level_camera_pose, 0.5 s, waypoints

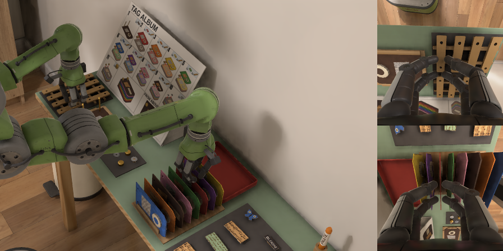R 100 1115 966, 0 100 0, -81 0 -59, 7, tips 18 -12 147, 18 11 147, -18 11 146, -18 -11 146. L -289 1201 1331, 0 100 0, -59 0 81, 10, tips 18 15 145, 18 -11 144, -18 -11 144, -18 11 144. Base. Camera 1239, 5 70 72, 100 -8 0
R525779491500600500419500441007t500500500i500500500m500500500r500500500 L428800583500600500441500581010t500500500i500500500m500500500r500500500 B500500500

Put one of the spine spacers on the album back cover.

R525782491500600500419500441008 L428802583500600500441500581025t500506502i500491502m500491502r500509502
